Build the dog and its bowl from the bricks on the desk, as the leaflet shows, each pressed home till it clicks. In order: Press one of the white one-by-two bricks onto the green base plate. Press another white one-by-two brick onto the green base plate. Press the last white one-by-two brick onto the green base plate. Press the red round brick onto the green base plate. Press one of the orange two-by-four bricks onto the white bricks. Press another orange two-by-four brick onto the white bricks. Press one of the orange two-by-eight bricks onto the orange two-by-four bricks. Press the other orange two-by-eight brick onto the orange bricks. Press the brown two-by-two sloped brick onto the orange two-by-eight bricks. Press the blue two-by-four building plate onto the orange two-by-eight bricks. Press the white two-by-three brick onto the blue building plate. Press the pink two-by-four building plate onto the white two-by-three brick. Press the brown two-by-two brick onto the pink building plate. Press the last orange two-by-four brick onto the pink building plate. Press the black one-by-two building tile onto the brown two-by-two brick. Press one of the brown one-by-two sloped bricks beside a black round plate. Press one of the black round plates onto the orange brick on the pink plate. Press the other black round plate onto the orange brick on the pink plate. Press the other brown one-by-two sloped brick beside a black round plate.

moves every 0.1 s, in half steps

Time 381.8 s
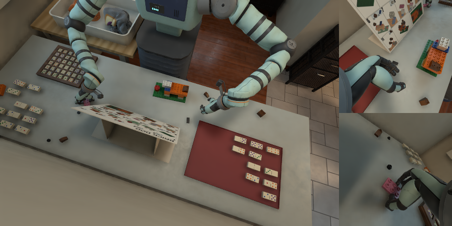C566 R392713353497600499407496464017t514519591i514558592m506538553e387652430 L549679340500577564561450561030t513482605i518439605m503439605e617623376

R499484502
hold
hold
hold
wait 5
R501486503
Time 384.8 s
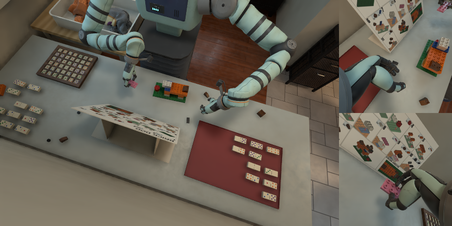C566 R458684369502600496451498413013t514520591i515554592m506538554e403662421 L550679340500577564561450561030t513482605i518439605m503439605e617623376

R578492516495484496500
R578492516495482496500e550514477
R581492515495482496500
R582490513495484496500e552506473
R580490512496484494500
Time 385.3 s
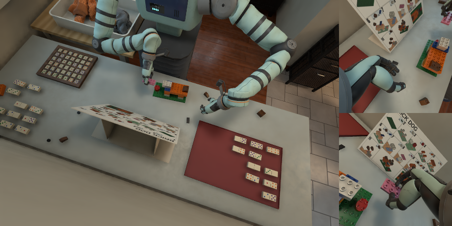C566 R481682372506599492466495406012t514521591i515554592m506538553e418666415 L550679340500577564561450561030t513482605i518439605m503439605e617623376

R577490513496484494500
R575494514495484496500e545494470
R562504513495486496500
R546514510497490497500
R524518505499494497500
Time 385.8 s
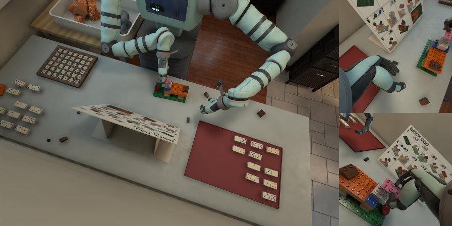C566 R500683375510599490478492403012t514521591i515554592m506538553e429665408 L550679340500577564561450561030t513482605i518439605m503439605e617623376

R505518502
R497510503
hold
hold
hold
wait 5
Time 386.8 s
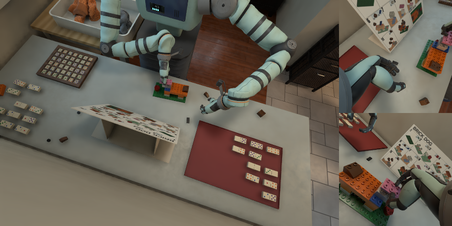C566 R500686375511599490479492403012t514521591i515554592m506538553e428664407 L550679340500577564561450561030t513482605i518439605m503439605e617623376

R501500503503502499500
R500502504505506498500
R500506504508508497500e507506508
R498510504510510498500
R498508504507508499500
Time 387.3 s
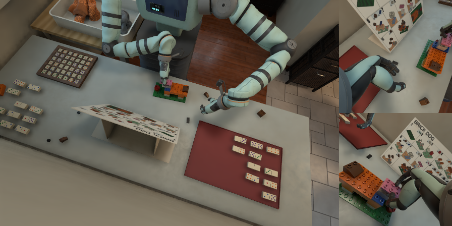C566 R501688375513599495473499404012t514521591i515554592m506538553e430666409 L550679340500577564561450561030t513482605i518439605m503439605e617623376

R498504504
R498500504
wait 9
R499498502
hold
R497498501
R497500501
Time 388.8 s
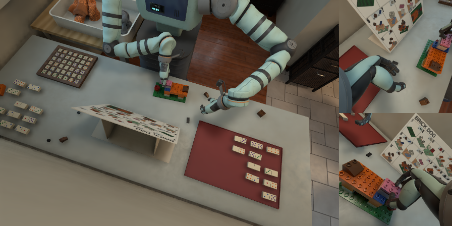C566 R501689375513599496472500404012t514521591i515554592m506538553e430666410 L550679340500577564561450561030t513482605i518439605m503439605e617623376

R499500502
R499500502
hold
R499502502
hold
R499502502
R499504502
R499498502
hold
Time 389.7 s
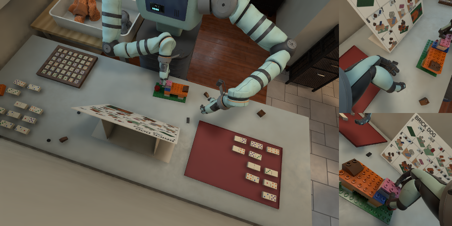C566 R501690375513599496472500404012t514521590i515554591m506538553e430666410 L550679340500577564561450561030t513482605i518439605m503439605e617623376

hold
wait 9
Rt500502499i500497499m500500501
Rt499498501i499503500m500499504
Rt499494500i498509500m500500505
Rt499492501i498511500m500499507
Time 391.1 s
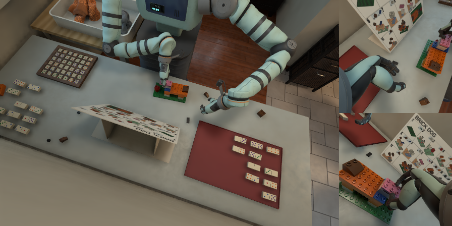C566 R501690375513599496472500404014t514519591i514556591m506537556e430666410 L550679340500577564561450561030t513482605i518439605m503439605e617623376

Rt500494500i499511501m500499506
Ri499509501
Ri499507501
Ri499506501
R499498502
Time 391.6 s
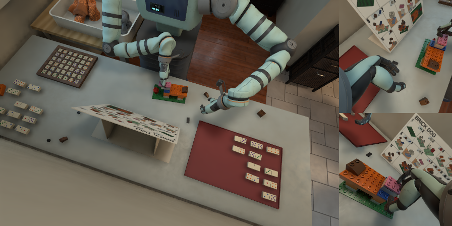C566 R501689375513599496472500404025t514514591i514566591m506536562e430666410 L550679340500577564561450561030t513482605i518439605m503439605e617623376

Ri499504501
hold
Ri499502502
hold
hold
Lt501500500i500499500
